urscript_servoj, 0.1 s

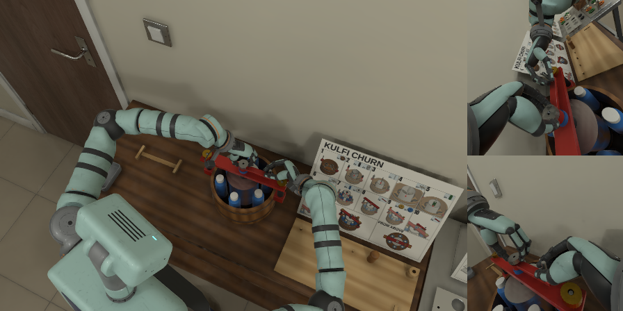R joints 69 48 -43 83 131 -60 39, 570 -44 229, -41 74 -53, 88 48 0, 2, tips 12 32 104, 18 46 105, 4 47 105. L joints 97 51 -68 97 104 -72 42, 549 33 233, 0 2 -100, -67 75 1, 23, tips 13 -21 104, 17 -58 106, 3 -56 105. Torso joints 212. Base. Camera 64 -359 1352, 38 33 -86, 62 -79 -4
servoj([1.1983, 0.8441, -0.7428, 1.4532, 2.2821, -1.0543, 0.6778]) # right
rq_move(249) # right
set_thumb([0.012, 0.032, 0.104]) # right
set_index([0.018, 0.046, 0.105]) # right
set_middle([0.004, 0.047, 0.105]) # right
servoj([1.6931, 0.8981, -1.1898, 1.6992, 1.8196, -1.2524, 0.7262]) # left
rq_move(181) # left
set_thumb([0.013, -0.021, 0.104]) # left
set_index([0.017, -0.058, 0.106]) # left
set_middle([0.003, -0.056, 0.105]) # left
set_torso([0.212])
set_base([0.000, 0.000, 0.0000])

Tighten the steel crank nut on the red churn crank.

servoj([1.1979, 0.8427, -0.7427, 1.4500, 2.2836, -1.0561, 0.6756]) # right
set_middle([0.003, 0.047, 0.106]) # right
servoj([1.6006, 0.8235, -1.0514, 1.4940, 2.1700, -1.3603, 0.0459]) # left
rq_move(229) # left
set_thumb([0.013, -0.031, 0.102]) # left
set_index([0.017, -0.049, 0.103]) # left
set_middle([0.003, -0.054, 0.104]) # left
set_base([0.000, 0.000, 0.0002])
